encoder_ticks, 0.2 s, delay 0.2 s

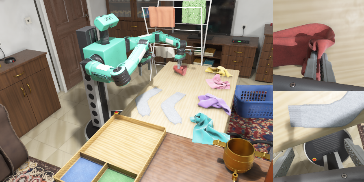R joints 99 26 -77 119 -74 101 -73, 420 -41 971, -1 0 -100, -19 -98 0, 100. L joints 88 64 -85 103 94 -90 25, 561 367 848, -2 -9 -100, -24 -97 10, 8. Torso joints 484. Base. Camera 1079 -1364 1668, -42 75 -51, 89 46 -7
3172,2339,1176,3401,1201,3193,1212,100,3047,2779,1079,3222,3123,1019,2333,8,484,0,0,2048

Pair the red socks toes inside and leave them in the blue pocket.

3172,2340,1176,3401,1201,3193,1212,100,2999,2836,1119,3151,3263,1081,2274,7,484,0,0,2048
